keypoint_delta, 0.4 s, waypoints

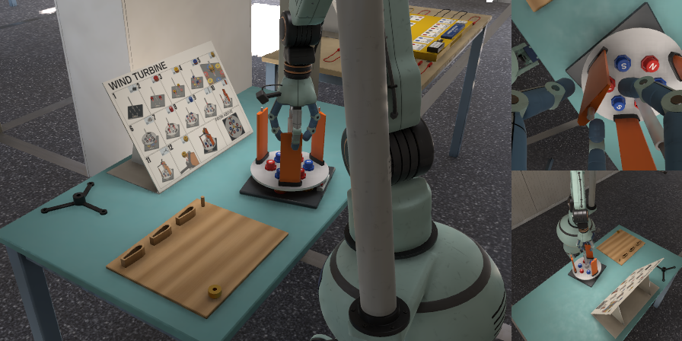R 87 544 1086, -1 100 -4, -1 4 100, 50, tips 0 -33 147, 28 16 147, -28 16 147. Base. Camera 713, 0 50 86, 100 0 0

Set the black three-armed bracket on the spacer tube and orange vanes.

R471440492502500495497500504t500500500i500500500m500500500 B500500500
